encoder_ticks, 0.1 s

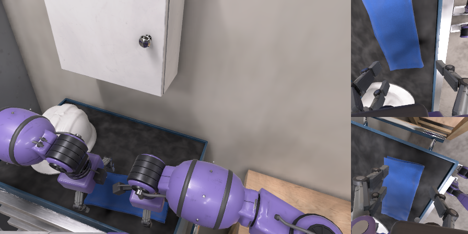R joints 117 70 -69 134 -91 88 -6, 475 -72 1038, 26 3 -96, -96 -12 -27, 103. L joints 116 76 -68 138 91 -91 6, 456 112 1041, 26 3 -96, -96 -11 -26, 119. Torso joints 406. Camera 112 -208 1740, 72 19 -67, 33 -94 8
3381,2849,1262,3571,1009,3051,1977,103,3373,2911,1277,3621,3079,1013,2121,119,406

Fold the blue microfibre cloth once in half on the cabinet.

3393,2871,1282,3553,1061,3064,1942,128,3390,2932,1296,3598,3132,1005,2084,128,408
